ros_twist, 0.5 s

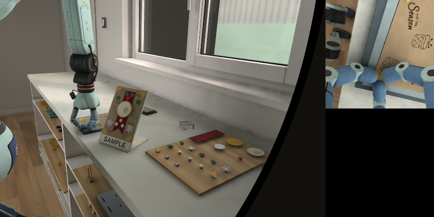R 304 99 9, 0 0 -100, 98 -20 0, 8, tips 0 -12 132, 11 6 133, -10 5 133. Base. Camera 60 -740 373, 55 78 -31, 83 -56 4

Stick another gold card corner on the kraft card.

twist: {linear: {x: 0.000, y: 0.000, z: 0.000}, angular: {x: 0.00, y: 0.00, z: 0.00}}
gripper: {position: 0.017}
thumb: {thumb_x: 0.000, thumb_y: -0.012, thumb_z: 0.002}
index: {index_x: 0.010, index_y: 0.005, index_z: 0.001}
middle: {middle_x: -0.011, middle_y: 0.005, middle_z: 0.002}
cmd_vel: {linear: {x: 0.000, y: 0.000}, angular: {z: 0.000}}
